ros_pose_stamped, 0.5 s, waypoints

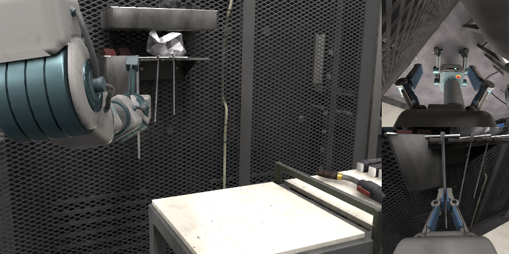R 519 -73 730, 89 46 -1, 46 -89 0, 3. L 444 81 740, 0 0 -100, 0 -100 0, 96. Camera -263 -588 861, 88 43 -20, 44 -90 0
right_pose: {position: {x: 0.5193, y: -0.0729, z: 0.7303}, orientation: {x: -0.689, y: -0.168, z: -0.685, w: 0.167}}
right_gripper: {position: 0.0034}
left_pose: {position: {x: 0.4445, y: 0.0809, z: 0.7403}, orientation: {x: -1.000, y: 0.000, z: 0.001, w: 0.001}}
left_gripper: {position: 0.0960}

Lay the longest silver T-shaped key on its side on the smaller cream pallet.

right_pose: {position: {x: 0.4961, y: -0.0982, z: 0.7371}, orientation: {x: -0.690, y: -0.170, z: -0.684, w: 0.165}}
right_gripper: {position: 0.0000}
left_pose: {position: {x: 0.4445, y: 0.0809, z: 0.7404}, orientation: {x: -1.000, y: 0.000, z: 0.001, w: 0.001}}
